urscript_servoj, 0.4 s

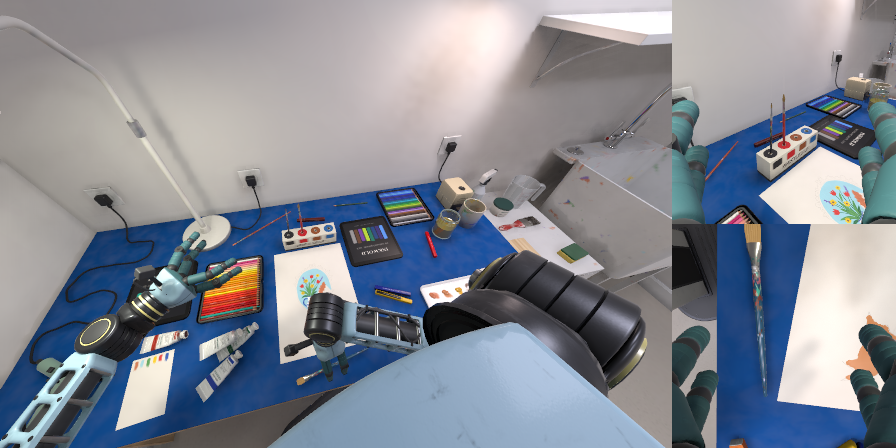R joints -11 24 -42 130 10 -105 61, 242 -105 87, 0 0 -100, 98 -20 0, 102, tips 19 -59 131, 19 59 132, -19 59 131, -19 -59 132. L joints 26 40 -46 94 142 -31 -8, 521 25 275, 38 -93 0, -93 -38 0, 112, tips 19 66 131, 19 -66 131, -19 -66 131, -19 66 131. Torso joints 763. Base. Head -34 49. Camera 117 -43 720, 54 -37 -75, -56 -83 0
servoj([-0.1918, 0.4227, -0.7355, 2.2742, 0.1811, -1.8379, 1.0666]) # right
rq_move(23) # right
set_thumb([0.019, -0.059, 0.131]) # right
set_index([0.019, 0.059, 0.132]) # right
set_middle([-0.019, 0.059, 0.131]) # right
set_ring([-0.019, -0.059, 0.132]) # right
servoj([0.4457, 0.6930, -0.8105, 1.6440, 2.4732, -0.5408, -0.1330]) # left
rq_move(0) # left
set_thumb([0.019, 0.066, 0.131]) # left
set_index([0.019, -0.066, 0.131]) # left
set_middle([-0.019, -0.066, 0.131]) # left
set_ring([-0.019, 0.066, 0.131]) # left
set_torso([0.763])
set_base([0.000, 0.000, 0.0000])
set_head([-0.5986, 0.8516])

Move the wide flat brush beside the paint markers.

servoj([-0.2747, 0.4614, -0.7768, 2.2083, 0.1195, -1.6864, 1.0899]) # right
rq_move(99) # right
set_thumb([0.019, -0.039, 0.123]) # right
set_index([0.019, 0.043, 0.129]) # right
set_middle([-0.019, 0.041, 0.125]) # right
set_ring([-0.019, -0.042, 0.128]) # right
set_base([0.000, 0.000, -0.0001])
